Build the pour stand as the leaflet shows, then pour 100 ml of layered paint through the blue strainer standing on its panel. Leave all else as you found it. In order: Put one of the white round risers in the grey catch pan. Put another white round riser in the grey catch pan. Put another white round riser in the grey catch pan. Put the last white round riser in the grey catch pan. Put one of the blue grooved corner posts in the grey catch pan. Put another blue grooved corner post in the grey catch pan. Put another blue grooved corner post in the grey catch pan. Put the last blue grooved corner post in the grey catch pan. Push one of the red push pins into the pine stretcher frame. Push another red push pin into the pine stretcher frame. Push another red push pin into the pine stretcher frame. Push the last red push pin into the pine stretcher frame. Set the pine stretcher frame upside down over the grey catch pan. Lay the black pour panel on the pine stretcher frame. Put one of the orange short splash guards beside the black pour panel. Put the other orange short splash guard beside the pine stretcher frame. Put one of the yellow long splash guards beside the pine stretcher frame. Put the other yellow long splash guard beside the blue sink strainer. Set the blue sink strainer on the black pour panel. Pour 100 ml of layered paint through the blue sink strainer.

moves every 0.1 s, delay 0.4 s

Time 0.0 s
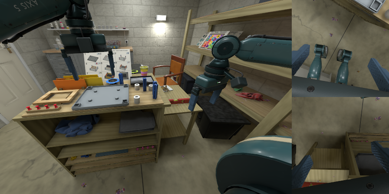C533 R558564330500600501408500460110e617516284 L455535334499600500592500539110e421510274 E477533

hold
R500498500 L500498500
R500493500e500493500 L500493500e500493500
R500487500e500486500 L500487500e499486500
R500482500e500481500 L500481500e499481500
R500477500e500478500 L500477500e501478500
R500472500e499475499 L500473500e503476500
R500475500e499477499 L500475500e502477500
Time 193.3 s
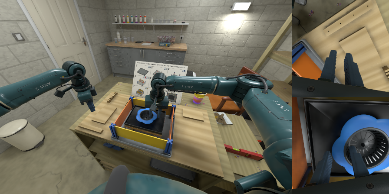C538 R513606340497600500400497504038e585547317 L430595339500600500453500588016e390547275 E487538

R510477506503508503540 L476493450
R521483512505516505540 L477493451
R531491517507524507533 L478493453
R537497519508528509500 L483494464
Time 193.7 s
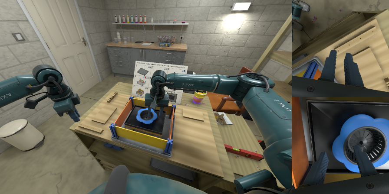C538 R513602340497600500400497504053e586545317 L420592319500600501453499588016e377546258 E487538

R539499520508530510500 L488496476
R539501521507530511500 L494498488
R538503521506528512500e532501470
R538504521506528514500
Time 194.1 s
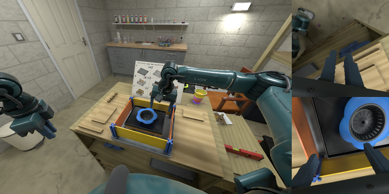C538 R522595345491599509404489527089e596543312 L410589298500600501453499588016e368545236 E487538

R538505521506528516500
R539505521505527516500
R539505521504527517500
R539504521504527518500
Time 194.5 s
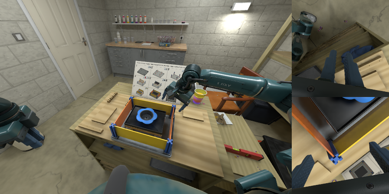C538 R539595354482595526429469564104e611544299 L407587291500600500453500588016e367544228 E487538

R539504520503526520500
R539504520502524521500
R539504520502523522500
R539504520502523523500
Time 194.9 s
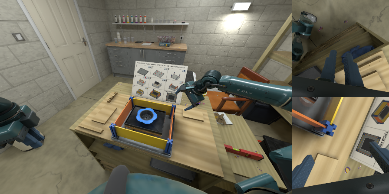C538 R556597363474587542471451582104e622546286 L407587291500600500453500588016e367544229 E487538

R538505520501522523500
R538505520500521525500
R539504519500519526500
R538503518500517525500
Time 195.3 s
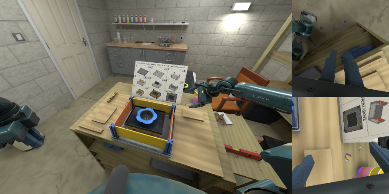C538 R573599372466575557520447582104e627546276 L407587291500600500453500588016e367544229 E487538

R535503518499516524500
R533505518499515524500
R532507517500514524500
R525509513500511518500
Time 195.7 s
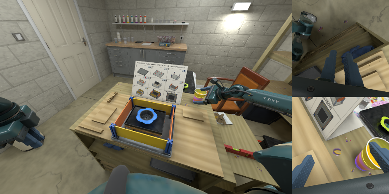C538 R591600381460561569562463569104e628546273 L407587291500600500453500588016e367544229 E487538

R515509507500506511500
R506506503500503505500
R502503501
hold
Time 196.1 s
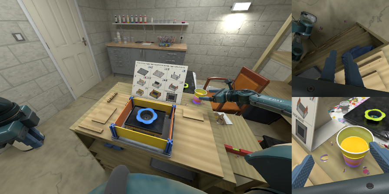C538 R606603389457546578585491552104e626550276 L407587291500600500453500588016e367544229 E487538

hold
hold
hold
R498505504
